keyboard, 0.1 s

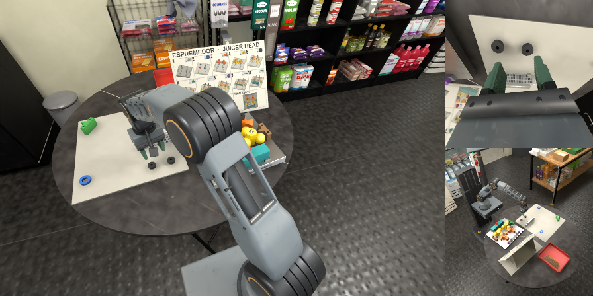R -240 560 483, -1 100 0, -80 -1 -60, 53. Base. Head -20 49. Camera 665, 0 75 66, 100 0 0

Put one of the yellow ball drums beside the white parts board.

> d12 r13 w4 q5 z3
